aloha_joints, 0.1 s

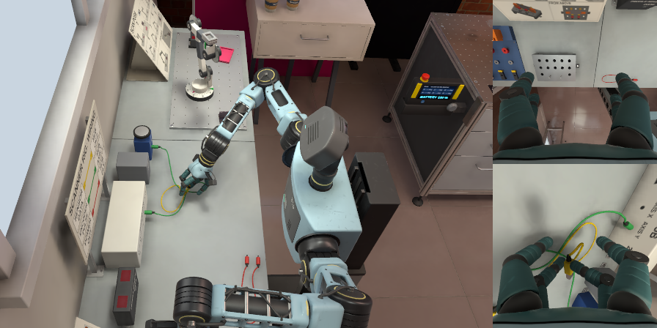R joints 104 79 -119 136 62 -54 38, 428 -223 70, 43 20 -88, 78 40 48, 61, tips 19 -39 131, 19 38 131, -19 0 123, -19 -22 133. L joints -1 135 11 84 135 -101 94, 397 427 387, 0 0 -100, 0 -100 0, 112, tips 19 66 131, 19 -66 131, -19 -66 131, -19 66 131. Torso joints 702. Base. Camera 390 742 1358, -11 -64 -76, -99 6 9
[-0.014, 2.363, 0.192, 1.464, 2.359, -1.769, 1.633, 1.00, 0.019, 0.066, 0.131, 0.019, -0.066, 0.131, -0.019, -0.066, 0.131, -0.019, 0.066, 0.131, 1.812, 1.383, -2.078, 2.376, 1.080, -0.947, 0.671, 0.54, 0.019, -0.039, 0.131, 0.019, 0.038, 0.131, -0.019, 0.000, 0.123, -0.019, -0.022, 0.133, 0.702, 0.000, 0.000, 0.000]

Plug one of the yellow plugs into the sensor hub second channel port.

[-0.015, 2.364, 0.193, 1.461, 2.360, -1.770, 1.632, 1.00, 0.019, 0.066, 0.131, 0.019, -0.066, 0.131, -0.019, -0.066, 0.131, -0.019, 0.066, 0.131, 1.769, 1.280, -2.121, 2.289, 1.143, -0.577, 0.324, 0.54, 0.019, -0.039, 0.131, 0.019, 0.038, 0.131, -0.019, -0.014, 0.113, -0.019, -0.005, 0.128, 0.701, 0.000, 0.000, 0.000]
